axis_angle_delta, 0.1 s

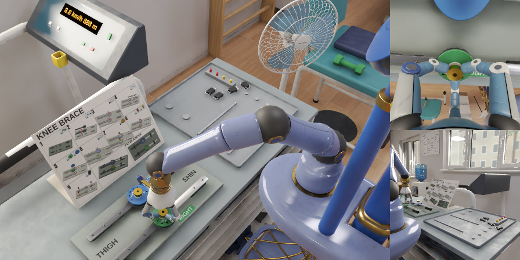R 367 440 55, -1 0 -100, -46 -89 0, 25, tips 0 -21 132, 18 10 132, -17 10 132. Base. Camera -133 888 1138, 44 -53 -72, -76 -65 1

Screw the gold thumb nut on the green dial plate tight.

position: 0.0 0.0 0.1; rotation: -0.07 -0.06 -1.00 5.4; gripper: 1.0; thumb: 0.0 0.4 -0.2; index: -0.6 -0.3 -0.3; middle: 0.5 -0.3 -0.3
base: 0.0 0.0 0.0
